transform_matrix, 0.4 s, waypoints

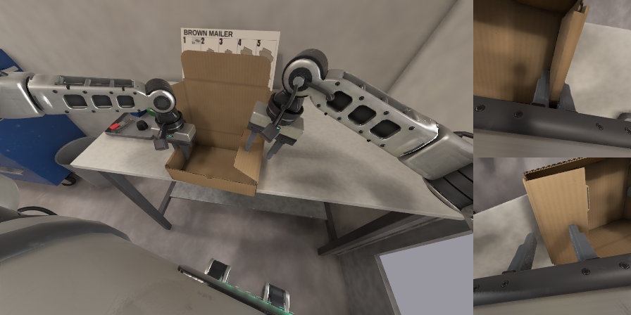R 403 67 963, -3 26 -97, -11 96 26, 52. L 378 309 877, 1 0 -100, -11 99 0, 9. Base. Head 20 50. Camera 112 26 1274, 61 22 -77, 34 -94 0
right matrix: -0.994 -0.105 -0.025 0.403 -0.108 0.960 0.258 0.067 -0.003 0.259 -0.966 0.963; gripper: 0.052
left matrix: -0.994 -0.107 0.006 0.378 -0.107 0.994 -0.001 0.309 -0.006 -0.001 -1.000 0.877; gripper: 0.009
base: 0.000 0.000 0.000
head: 0.347 0.871

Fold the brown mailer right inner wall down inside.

right matrix: -0.994 -0.106 -0.027 0.403 -0.109 0.965 0.240 0.069 0.001 0.241 -0.970 0.955; gripper: 0.064
left matrix: -0.995 -0.098 0.002 0.378 -0.098 0.995 -0.001 0.309 -0.002 -0.002 -1.000 0.878; gripper: 0.004
